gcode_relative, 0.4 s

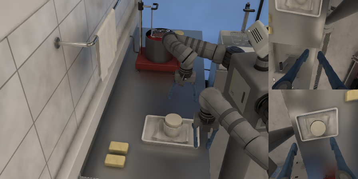R 354 -92 236, 1 0 -100, 96 -29 1, 124. L 359 250 254, 0 0 -100, -95 30 0, 33. Camera 731 1034 1168, -9 -80 -60, -99 12 -2

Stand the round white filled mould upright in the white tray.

M2
